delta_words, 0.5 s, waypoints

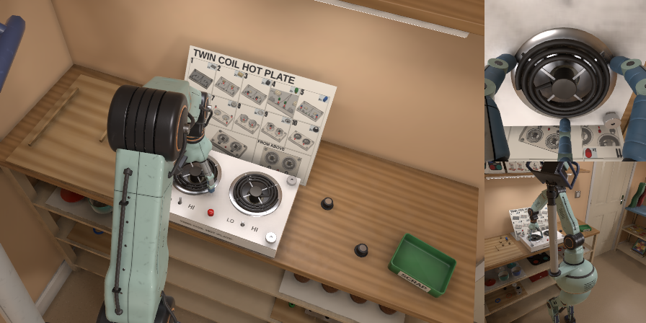R -85 956 678, 0 100 1, -63 -1 78, 126, tips 0 -74 147, 60 34 146, -61 35 147. Base. Camera 1030, 4 80 60, 100 -5 0

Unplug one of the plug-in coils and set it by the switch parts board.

R right 1 up 6 near 1 tipaway 0 close 20t500532502i459477497m541477498 B500500500
